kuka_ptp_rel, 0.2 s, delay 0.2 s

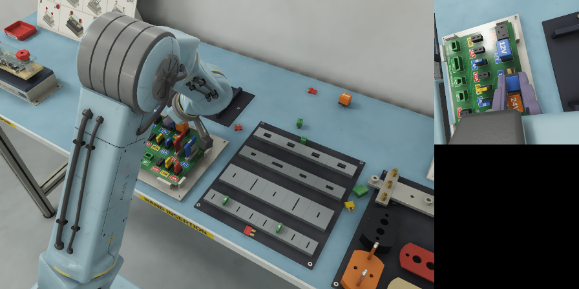R joints 10 26 18 117 36 51 -134, 502 155 53, 2 65 -76, 100 -3 0, 19. Torso joints 423. Camera 12 -327 703, 55 39 -74, 53 -84 -5

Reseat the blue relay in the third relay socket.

PTP_REL {A1 -1.06, A2 -2.98, A3 -0.95, A4 -2.35, A5 -4.37, A6 5.34, A7 5.99}
GRIP(0.0)
